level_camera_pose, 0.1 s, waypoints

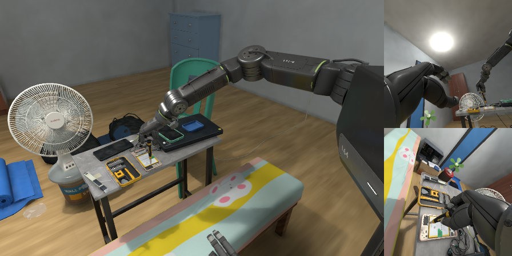R -160 500 730, -5 100 3, -100 -5 -8, 6, tips 12 30 104, 19 48 105, 5 49 104, -9 36 47, -18 35 42. L 59 492 328, -44 19 88, 43 90 1, 40, tips 13 -13 104, 20 -66 105, 5 -66 105, -9 -34 56, -18 -33 50. Camera 602, 0 50 87, 100 0 0
R460625432495600503400495492006t500500500i500500500m500500500r500500500l500500500 L515623332456519588543590501040t500500500i500500500m500500500r500500500l500500500

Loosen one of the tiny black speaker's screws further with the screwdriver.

R459625433494600498426494433000t502517494i498490496m500492496r501498501 L515623332456520588543590501040r500500499
